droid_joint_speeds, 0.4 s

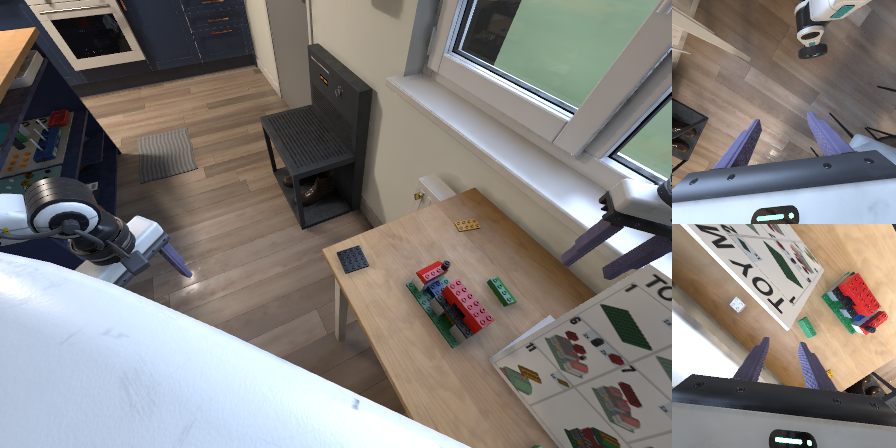R joints 101 46 -112 83 -80 77 36, 530 -305 170, 0 0 -100, 4 100 0, 54. L joints 89 110 -116 134 -110 70 -63, 218 427 81, 1 0 -100, -100 1 -1, 86. Torso joints 395. Base. Head 22 52. Camera 140 28 592, 57 23 -79, 38 -93 0

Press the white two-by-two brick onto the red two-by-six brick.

[-0.09, 0.42, -0.13, -0.03, -0.08, -0.16, 0.45, 0.57, 0.00, -0.01, -0.01, -0.01, -0.01, -0.02, 0.00, 0.33, 0.004, 0.000, 0.000, 0.000, 0.00, 0.00]
